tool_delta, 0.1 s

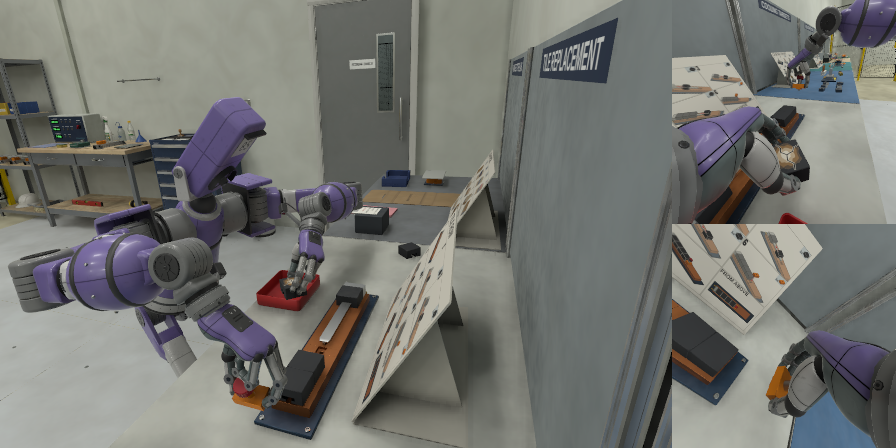R -147 436 467, -6 98 -16, 94 0 -33, 45, tips 15 16 125, 24 76 126, 6 76 126, -10 43 55. L -124 456 833, -41 85 -32, -37 17 91, 51, tips 15 -13 125, 24 -80 126, 6 -79 125, -10 -44 55. Base. Camera 561, -2 35 94, 100 5 0

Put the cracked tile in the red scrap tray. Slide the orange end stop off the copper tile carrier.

R500500499500500500485t502524495i499488498m500489497r500500500 L502533493491503516484t502478496i499510499m500511498r500500500 B500500500
